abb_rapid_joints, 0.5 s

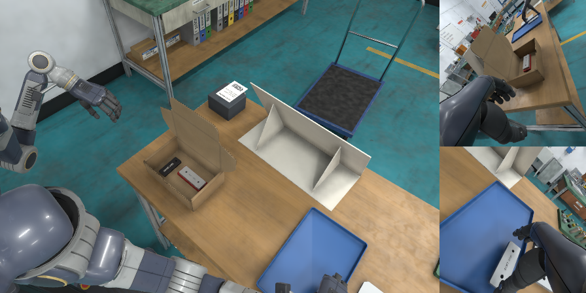R joints 48 37 21 65 23 -86 -68, 424 -575 894, 1 1 -100, 100 6 1, 96, tips 15 -12 123, 21 105 124, 4 106 126, -13 107 122, -28 101 104. L joints 83 24 -52 115 73 -108 -60, 359 254 1016, 14 -12 -98, -43 89 -17, 60, tips 15 -9 125, 21 -84 125, 4 -84 126, -12 -85 122, -27 -87 109. Torso joints 660. Base. Camera 150 -492 1708, 44 43 -79, 69 -72 0
T_ROB_R: MoveAbsJ [47.6,37.0,21.2,64.9,22.9,-86.3,-68.3], vmax, fine, tool0;
T_ROB_R: g_MoveTo 96.0;
T_ROB_R: Set_thumb [14.6,-12.5,122.9];
T_ROB_R: Set_index [21.3,105.2,124.4];
T_ROB_R: Set_middle [3.9,105.9,125.5];
T_ROB_R: Set_ring [-12.5,106.9,121.5];
T_ROB_R: Set_little [-27.6,101.4,103.9];
T_ROB_L: MoveAbsJ [83.3,24.2,-51.7,115.2,73.0,-107.7,-59.6], vmax, fine, tool0;
T_ROB_L: g_MoveTo 59.7;
T_ROB_L: Set_thumb [14.9,-9.5,124.7];
T_ROB_L: Set_index [21.1,-84.1,125.5];
T_ROB_L: Set_middle [4.4,-84.1,125.9];
T_ROB_L: Set_ring [-12.5,-84.8,121.5];
T_ROB_L: Set_little [-27.3,-87.2,109.1];
Set_torso [660.2];
Set_base [0.0,0.0,0.0];

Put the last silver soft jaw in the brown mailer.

T_ROB_R: MoveAbsJ [48.0,37.3,21.2,63.8,22.8,-85.4,-69.0], vmax, fine, tool0;
T_ROB_R: Set_thumb [14.8,-11.7,122.8];
T_ROB_R: Set_index [21.3,105.0,124.2];
T_ROB_R: Set_middle [3.9,106.1,125.5];
T_ROB_R: Set_ring [-12.4,106.8,121.6];
T_ROB_R: Set_little [-28.6,104.6,101.8];
T_ROB_L: g_MoveTo 60.0;
T_ROB_L: Set_thumb [15.0,-9.3,124.7];
T_ROB_L: Set_index [21.1,-84.3,125.5];
T_ROB_L: Set_middle [4.4,-84.3,125.9];
T_ROB_L: Set_ring [-12.4,-85.2,121.5];
T_ROB_L: Set_little [-27.3,-87.4,109.1];
